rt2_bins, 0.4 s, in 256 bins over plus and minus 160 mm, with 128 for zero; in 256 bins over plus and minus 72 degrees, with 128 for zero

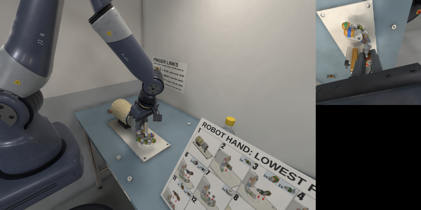R 408 -48 141, -3 34 -94, -99 -11 -1, 15. Base. Camera 121 -472 500, 60 66 -46, 75 -66 3

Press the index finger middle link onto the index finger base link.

0 128 128 120 128 128 128 255 128 128 128
